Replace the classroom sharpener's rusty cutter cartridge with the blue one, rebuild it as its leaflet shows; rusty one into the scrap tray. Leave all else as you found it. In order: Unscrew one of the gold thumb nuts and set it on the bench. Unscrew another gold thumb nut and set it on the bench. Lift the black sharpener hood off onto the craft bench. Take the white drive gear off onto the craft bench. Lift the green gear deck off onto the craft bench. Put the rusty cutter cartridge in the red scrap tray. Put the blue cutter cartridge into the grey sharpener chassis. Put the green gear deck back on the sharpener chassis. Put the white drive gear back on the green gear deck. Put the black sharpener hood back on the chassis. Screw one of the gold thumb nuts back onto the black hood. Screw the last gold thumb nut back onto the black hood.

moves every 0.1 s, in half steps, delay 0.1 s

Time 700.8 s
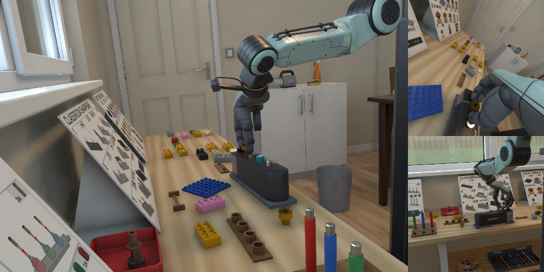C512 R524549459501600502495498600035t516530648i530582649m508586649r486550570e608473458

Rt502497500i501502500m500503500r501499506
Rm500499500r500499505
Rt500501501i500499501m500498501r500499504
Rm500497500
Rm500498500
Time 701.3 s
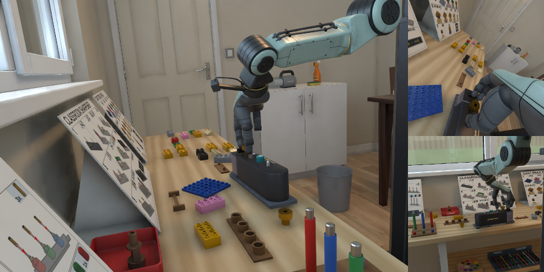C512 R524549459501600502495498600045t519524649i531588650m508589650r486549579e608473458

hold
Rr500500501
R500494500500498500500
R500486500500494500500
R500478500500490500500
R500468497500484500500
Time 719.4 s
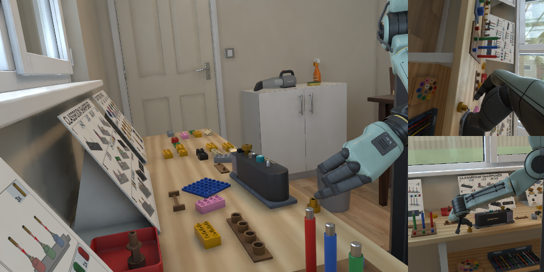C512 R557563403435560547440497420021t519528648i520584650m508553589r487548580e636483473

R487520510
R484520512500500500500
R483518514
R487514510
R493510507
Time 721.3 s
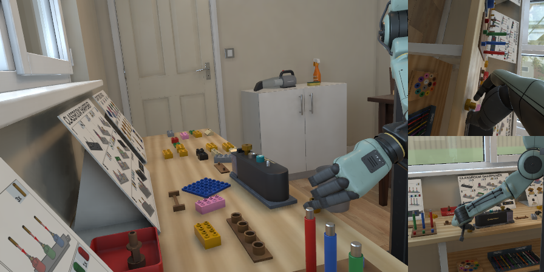C512 R552570407433557548440497420015t519532648i520580650m508553589r487548580e634483468

Rt500503500i500496500
Rt500503500i500496500
Rt500503500i501496500
Rt500503500i501495500
Rt500503500i501496500
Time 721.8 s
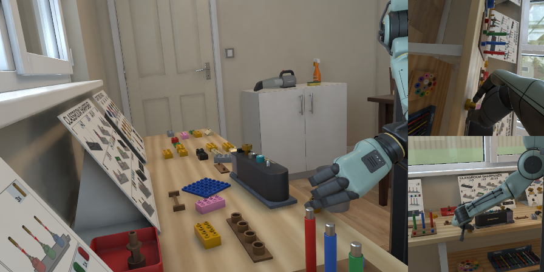C512 R552570407433557548440497420008t520536648i521574650m508553589r487548580e634483468

Rt500503500i500496500
Rt500503500i500496500
Rt500499500i500495500
Rt500502499i500497499
Rt501507498i501494497m500500498r500500497
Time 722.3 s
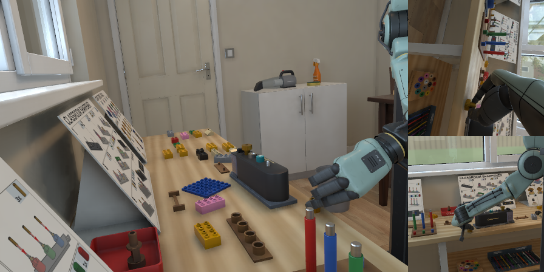C512 R552570407433557548440497420004t519537649i521570651m508553589r487548580e634483468

Rt501511497i501492496m500500496r500500496
Ri501492497
Rt501506499i501495499m500500496r500500496
R499496499t500503500i500498500m500500496
R499492499m500500496r500500497
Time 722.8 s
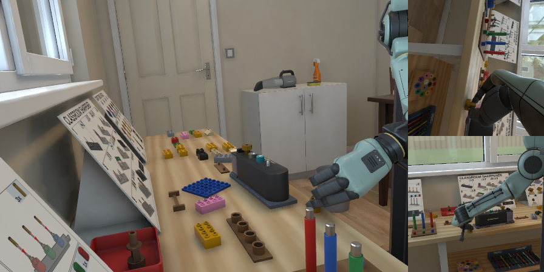C512 R552570407433557548440497420003t520539648i522570650m508553584r487549574e634483468

R497488497499500499500t500503499m500500497r500501498
R496484493496500493500t500505499i501495499
R492482489489500486500
R488482481482500478500i501494498
R485484478479500473500t500506499i501493498m500500499r500501499
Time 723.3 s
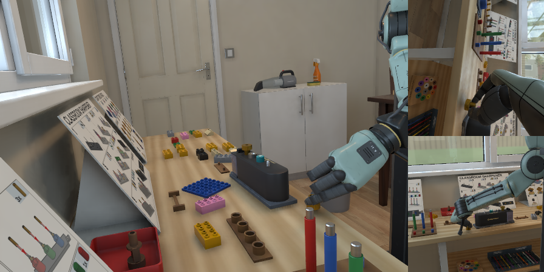C512 R551567405438565544440497420003t520539649i522570650m508553581r487549572e635483470

R483484477478500471500t501507498i501493498m500500498r500501498
R483482480478500474500t501509498i501492498m500501497r500501497
R485484481478500474500t501510497i501491497m500501497
R486490483478500471500i502490496r500501498
R488494484478500471500
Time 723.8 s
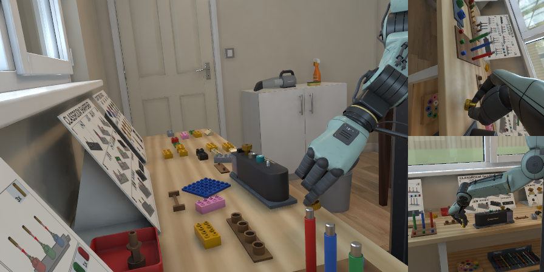C512 R548564398458586529439497421002t520540649i521569650m508554577r487551569e637483472

R489496483478500474500m500500499
R490498484478500474500i501490497
R490500487478500471500
R490500487478500471500
R489498486476500473500
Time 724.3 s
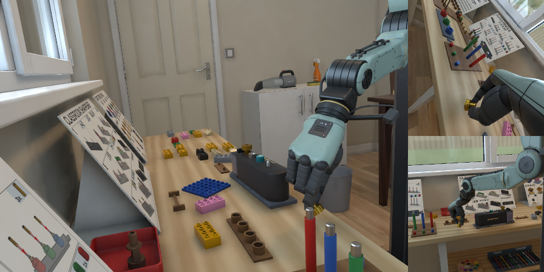C512 R546564393482598509438496422002t520540648i522569650m508554576r487552568e634483468

R489500486478500471500
R489500486479500473500
R489502486479502473500
R489502486478502471500
R489502486478500471500
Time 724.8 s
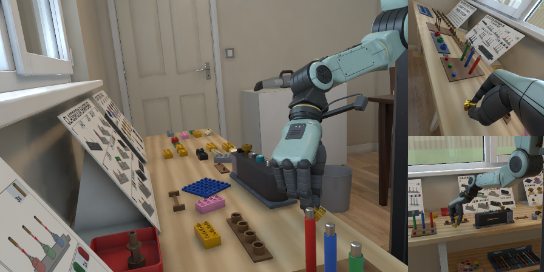C512 R544564388508599488437496423002t520540648i522569650m508554576r487552568e626483463

R492508489476500473500
R493514490479500473500
R493518490479500473500
R490518490479500473500
R493516493482500478500
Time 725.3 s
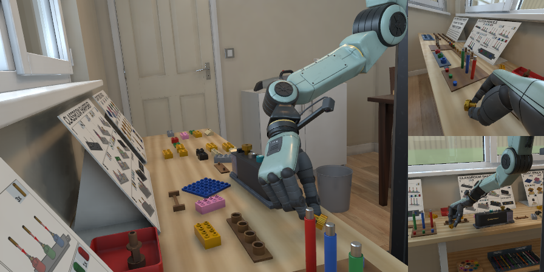C512 R543567384533589468436496423002t520540648i522569650m508554576r487552568e612481458

R494510494489500486500
R499504499495500491500
R500500500
hold
hold
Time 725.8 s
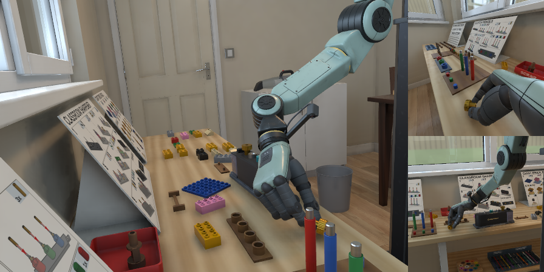C512 R543569382542582461436497424002t519540648i522569650m508554576r487552568e601477456

R500502500
R500506500
R500506500
R500506500
R500506500
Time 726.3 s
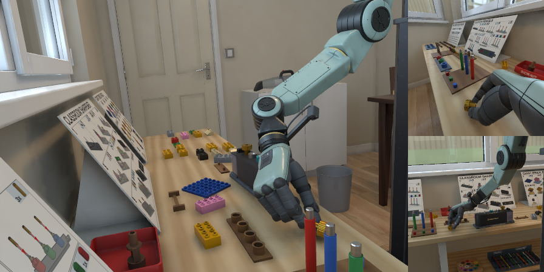C512 R543570382542582461436497424002t519540648i522569650m508554576r487552568e601477455

R499504501
R497504503
R497504503
R496504501
R496504501
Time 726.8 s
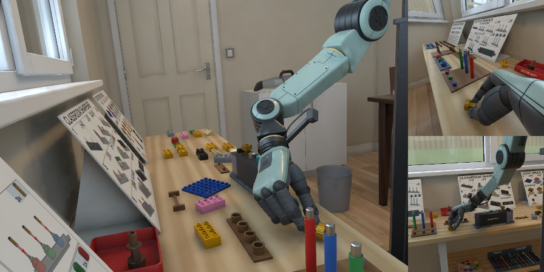C512 R542571383542582461436497424002t519540648i522569650m508554576r487552568e599476455

R497504503
R497504503
hold
R500502500
hold
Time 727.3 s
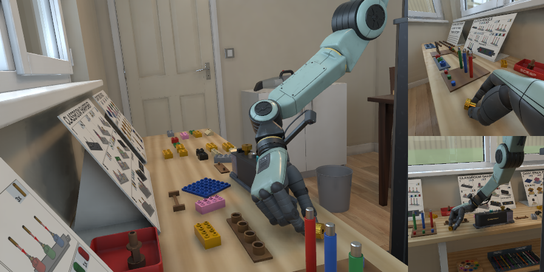C512 R541572383542582461435497424002t520540648i522569650m508554576r487552568e597476454

hold
Rt500505499i501495499
Rt499500500i500499500
Rt500499500i500501500
Rt500499500
Rt500498500i500500499
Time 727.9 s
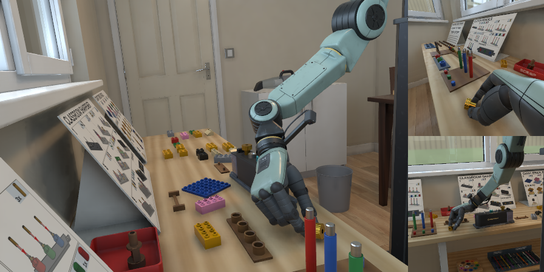C512 R541572383542582461435497424004t521540648i522571651m508554576r487552568e597476454

Ri500501499
Rt499494500i499505499m500500501r500500501
Rt498489500i498511500m500501504r500498505
Rt498484500i498512500m500500506r500499506
Rt498481500i499511500m500498509r500499507
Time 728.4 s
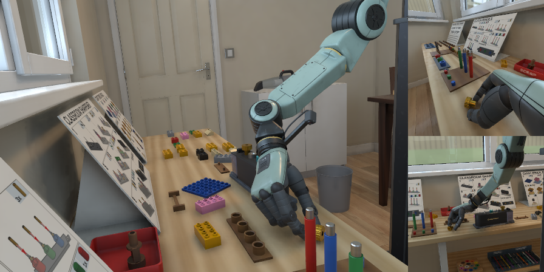C512 R541572383542582461435497424015t521533648i520579650m508554579r487550571e597476454

Rt498484499i499509500r500499506
Rt498488499i499507500m499500503r500498505
R500502500t499494500m499500504r500499503
Rt500503501i500501500
Rt501510501i501496500m500500501r500500499
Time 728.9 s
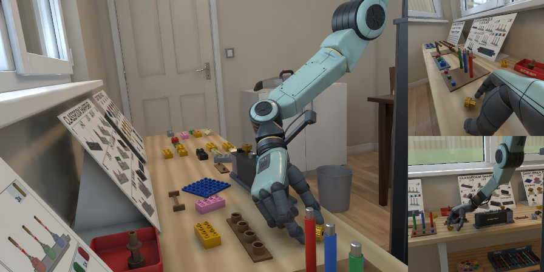C512 R541572383542582461436497424038t519514648i519590649m508552588r487548579e597476454

Rt501515500i501491500m500500497r500500496
Rt500514499i501490499m500500496
Rt499511499i500492499m500500496r500500496
Ri500497499m500500496r500500497
Rt498493501i499509501m500500503r500500505
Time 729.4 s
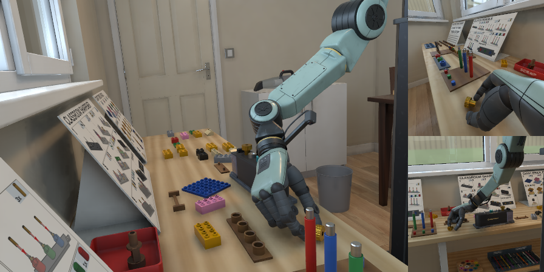C512 R542572383542582461436497424016t521530648i521579649m508552584r487548575e597476454

Rt498490501m500500503r500500506
Rt497490501i499507501
Rt497492501m500500503
R503500500501500501500
R504496499503498506500
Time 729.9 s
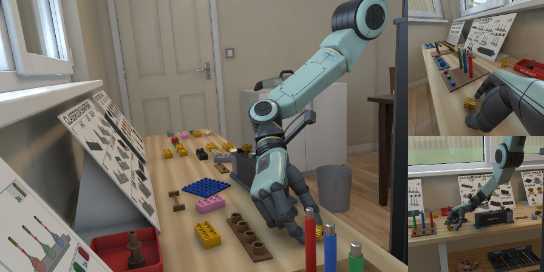C512 R541572383542582461435497424029t520522649i520589650m508552588r487548580e597476454

R504492496507496510500m500501501
R506488494511494514500t498499500
R506486492515494519500t501503499
R510490493519496523500t502504499
R510492493521500527500
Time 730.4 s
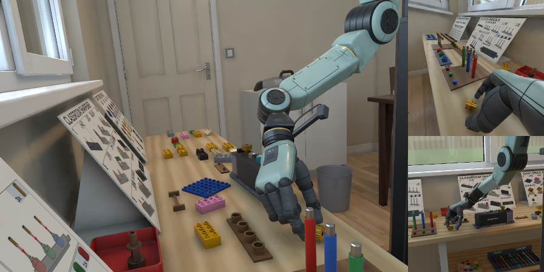C512 R542570382532591472439497421030t518521649i520589650m508552589r487548580e605479455

R510494490519500529500
R510494490521500527500t500501500
R509494492521500527500
R509494492521500527500
R511496492521500527500
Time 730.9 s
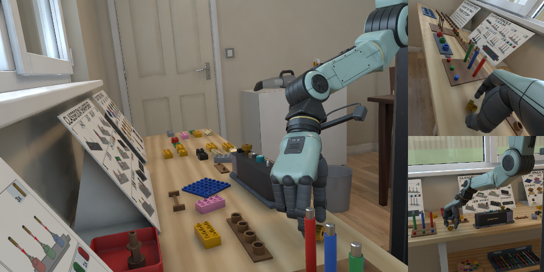C512 R543569381507599492440498420028t520523648i520589650m508552589r487548580e619482458

R511496492522500529500
R511496492522500529500
R509498492519498529500
R509502495521498527500
R507506496522500529500
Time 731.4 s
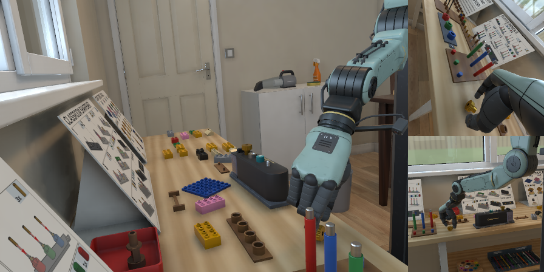C512 R545568380481597512441498420028t520523648i520589650m508552589r487548580e625483459

R506506494522500529500
R506506494521500527500
R504506496521500527500
R504506496522500529500
R506506494522500529500
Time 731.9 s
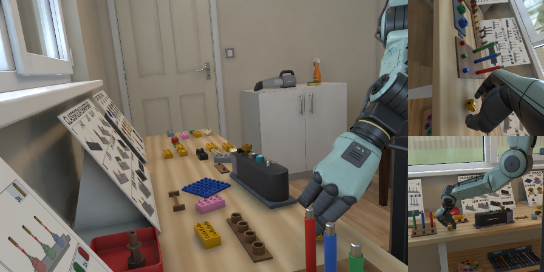C512 R545569380457584531440499420028t520523648i520589650m508552589r487548580e626482455

R507506496524500527500
R506506494522500526500
R504510496518500524500
R503512497514500520500
R501512499511500514500
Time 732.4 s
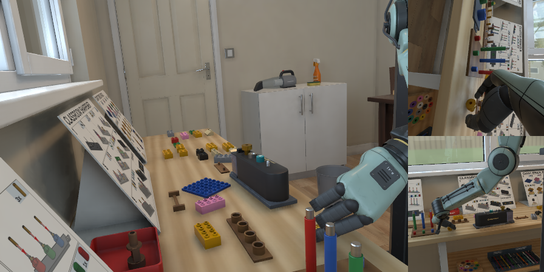C512 R545570379438564546440500420028t520523648i520589650m508552589r487548580e624480444

R501510499508500509500
R500508500506500506500
hold
hold
hold
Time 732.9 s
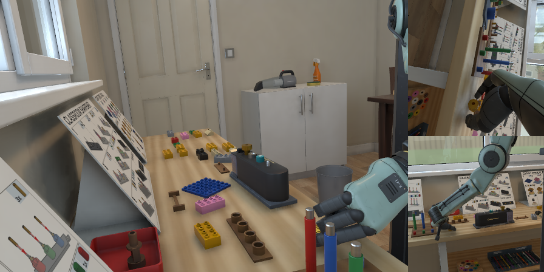C512 R545572379434556549441500420028t520523648i520589650m508552589r487548580e622478436

R501500501
hold
hold
R500500497
R499500496
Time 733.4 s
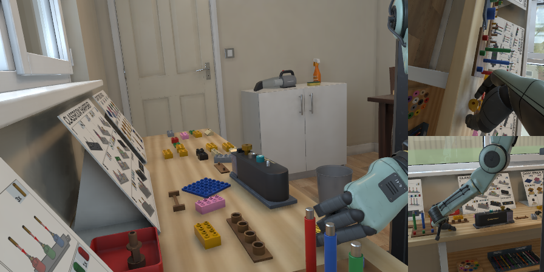C512 R545572379434557549441500420028t520523648i520589650m508552589r487548580e622478436

hold
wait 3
Rt500501500i500499500
Rt500504500i500495500
hold
Rt500504500i500495500
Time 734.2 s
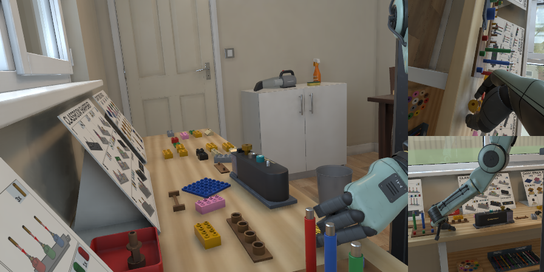C512 R545572379434557549441500420026t520525648i520588650m508552589r487548580e622477435

Rt500503500i500495500
Rt499503500i500495500
Rt500503500i501495500
Rt500504500i501495500
Rt500504500i500495500
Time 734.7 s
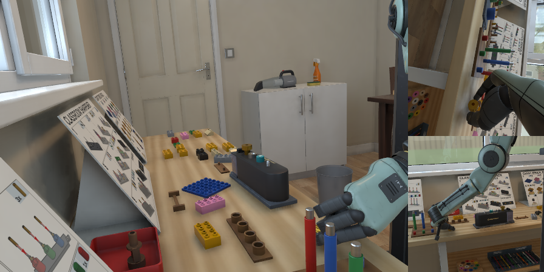C512 R545572379434557549441500420017t519530649i520580650m508552589r487548580e622477435

Rt500504500i500495500
Rt500499500i500499500
Rt500503499i500496498r500500499
Rt501508498i501492497m500500496r500500497
Rt501511498i502490498r500500496
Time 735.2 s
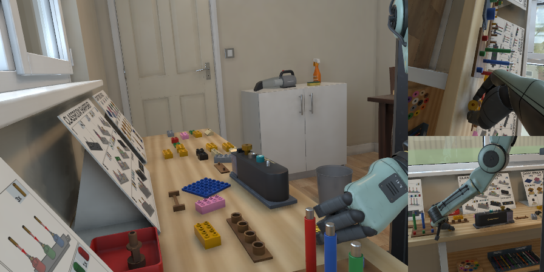C512 R545572379434557549441500420013t519532649i521576650m508553589r487548580e622477435

Ri501492498m500500496r500500496
Ri501491498m500500496r500500497
Rm500500496r500500497
Rm500500496r500500497
Rm500500496r500501497
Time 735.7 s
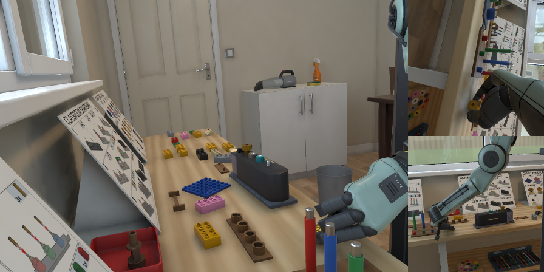C512 R545572379434557549441500420012t519533649i521575650m508553583r487549574e622477435

Rm500500496r500501497
R500496500
R500492500499500499500m500501497r500501497
R497484500497500497500
R497480503497500494500
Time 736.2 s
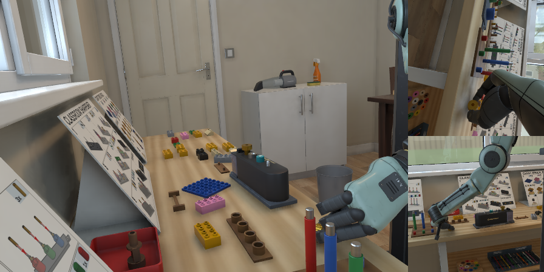C512 R545571379434557549441500420012t520533649i521575650m508553577r487550569e622478437

R496478510492500489500r500501499
R491476517486502483500
R491474522482504478500
R488470525481504477500
R487470527479502476500
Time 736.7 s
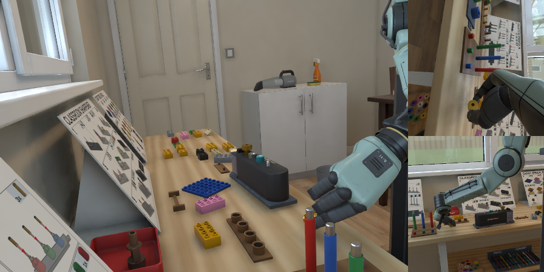C512 R544566382444570543439500421012t520533649i521575650m508554576r487551567e626482450

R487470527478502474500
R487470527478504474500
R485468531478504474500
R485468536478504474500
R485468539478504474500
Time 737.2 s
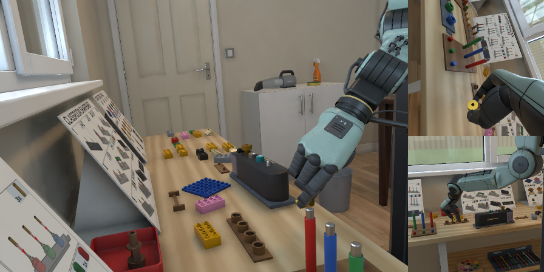C512 R542558388464589527437499422012t520533649i521575650m508554576r487551567e630483463

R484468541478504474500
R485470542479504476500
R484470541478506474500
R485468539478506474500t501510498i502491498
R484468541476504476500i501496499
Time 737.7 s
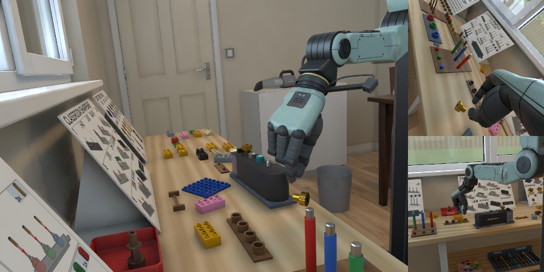C512 R539550399488599507434498425001t520541647i522568648m508554576r487551567e633483467

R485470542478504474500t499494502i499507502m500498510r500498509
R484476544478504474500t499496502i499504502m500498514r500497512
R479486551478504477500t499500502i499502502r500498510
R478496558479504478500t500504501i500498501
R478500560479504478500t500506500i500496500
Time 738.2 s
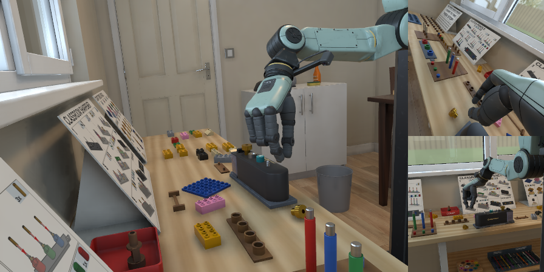C512 R536542410511598485431496428002t520540649i522570650m508552588r487548579e629483466

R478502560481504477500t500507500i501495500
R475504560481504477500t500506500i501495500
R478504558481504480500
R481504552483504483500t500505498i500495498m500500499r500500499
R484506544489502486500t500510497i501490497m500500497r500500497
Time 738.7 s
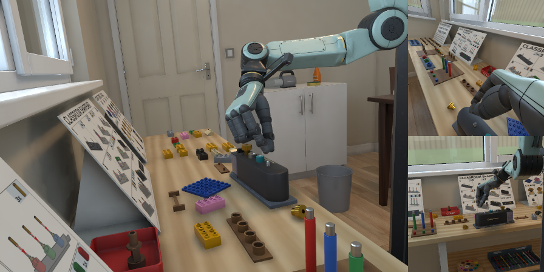C512 R531542425528589464427496432000t520548649i522565651m508552589r487548580e618482468

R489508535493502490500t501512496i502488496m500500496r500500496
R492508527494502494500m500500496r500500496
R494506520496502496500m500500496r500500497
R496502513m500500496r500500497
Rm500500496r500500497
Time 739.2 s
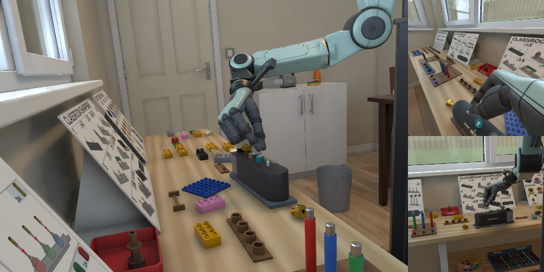C512 R528544434535583456425496434000t519549649i523563650m508552584r487548574e610480471

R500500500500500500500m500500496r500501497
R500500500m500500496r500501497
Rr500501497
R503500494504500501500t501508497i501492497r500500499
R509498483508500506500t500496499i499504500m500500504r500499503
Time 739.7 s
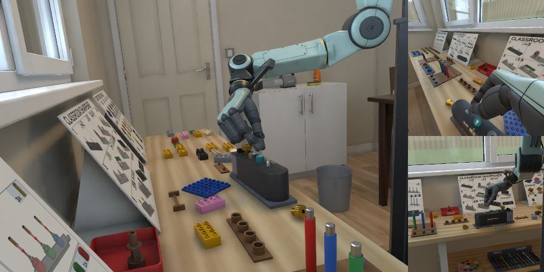C512 R528544435535582455425496434000t519549649i523563650m508552578r487550570e609480471

R513496468514502512500t500482500i497519500m500500510r500499507
R519496454521502519500t500476500i497525500m500500511r500499507
R524496444525502523500i498519500r500500507
R525496442525504523500t500491500
R524498444525504523500
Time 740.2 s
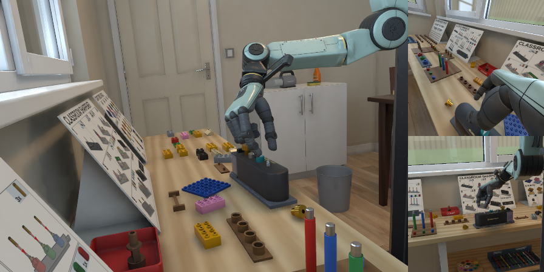C512 R531544426524592469425497434023t519527649i520586650m508552589r487548578e622483467

R524502447525502523500
R522510451526502522500
R522518457526504522500
R522522459525504523500
R522522459525502523500
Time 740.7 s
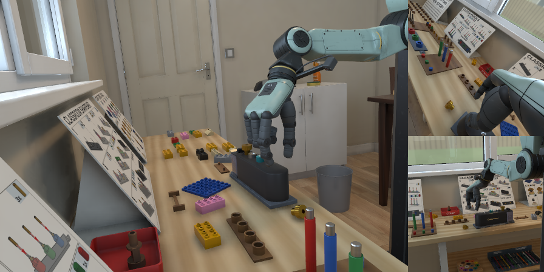C512 R536546413503600495423499436026t519524649i520588650m508552589r487548580e635483468

R522522457526502522500
R522524459526502522500
R521526461526502522500
R516528465526502522500
R513530473528502523500
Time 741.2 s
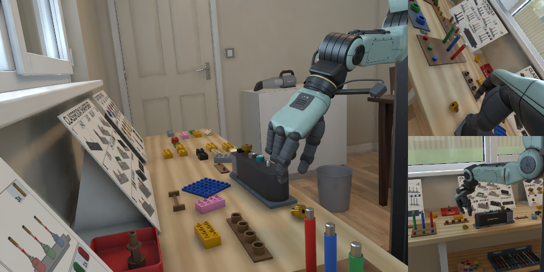C512 R541553403483596521422499438026t519524649i520588650m508552589r487548580e635483469

R512532483528502523500
R510534490528500520500
R509534492528500520500
R509532492525500517500
R506524492520500515500
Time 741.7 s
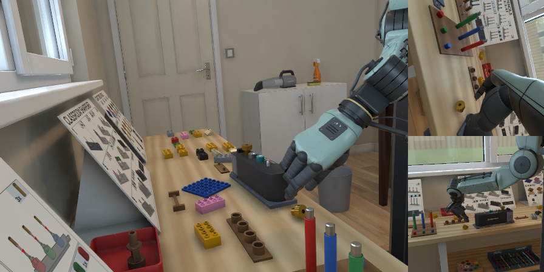C512 R543561400464582545421500439026t519524649i520588650m508552589r487548580e630483462

R503514497511500509500
R503506500506500503500
hold
R500500500
hold
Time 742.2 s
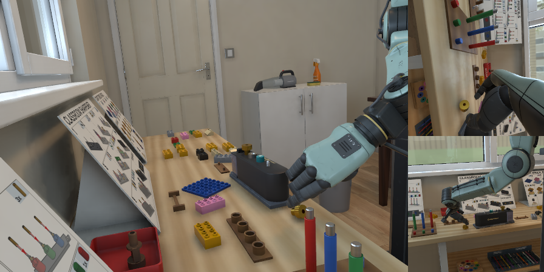C512 R544564399459573554421500439026t519524649i520588650m508552589r487548580e628483456

R500502500
R500506500501500501500
R499510501
R499514501503500503500
R499516501504500504500
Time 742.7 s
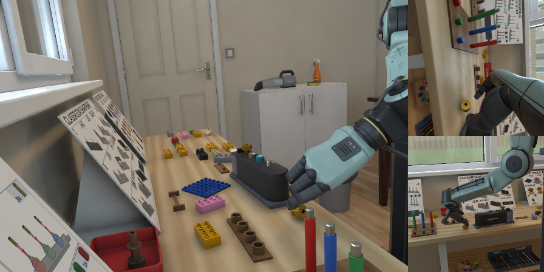C512 R543566399458573554421500439026t519524649i520588650m508552589r487548580e627482456

R500518500504500504500
R499518501506500503500
R499518501504500501500
R499516501503500503500
R499512501503500503500
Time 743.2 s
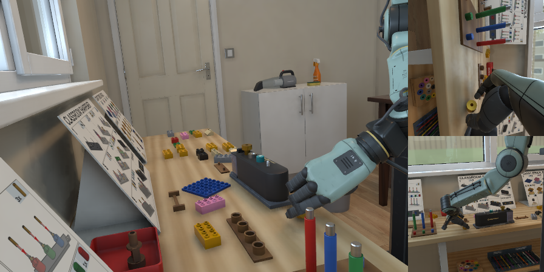C512 R543570400456569557421500439026t519524649i520588650m508552589r487548580e625482451

R500508500
hold
R500500500
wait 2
Rt500504500i500496500
Rt500506500i500494500
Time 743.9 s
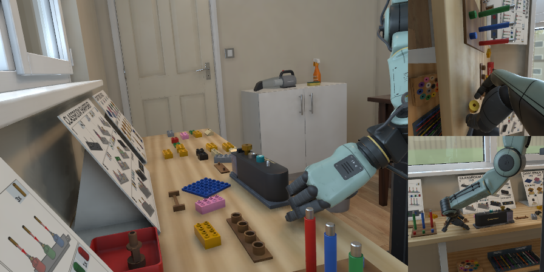C512 R543572400455568558421500439026t519524649i520588650m508552589r487548580e624481449

Ri500493500
Rt500505500i501493500
Rt500504500i501493500
Rt500504500i501493500
Rt500499500i500494500
